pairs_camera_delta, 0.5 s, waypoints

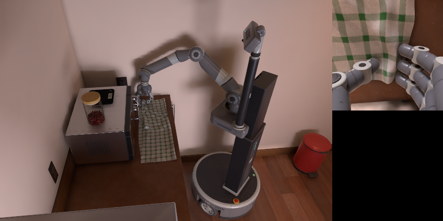R -181 -69 2007, -11 77 63, -99 -3 -14, 31, tips 0 -26 174, 30 27 178, 0 28 178, -30 27 178. Camera 2166, -1 -77 -64

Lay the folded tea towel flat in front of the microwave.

position x=+1 y=+2 z=+2 rotation rx=-0.1 ry=+0.0 rz=+0.0 grip=-10 thumb thumb_x=+0 thumb_y=+5 thumb_z=-1 index index_x=+0 index_y=-4 index_z=-1 middle middle_x=+0 middle_y=-4 middle_z=-1 ring ring_x=+0 ring_y=-4 ring_z=-1
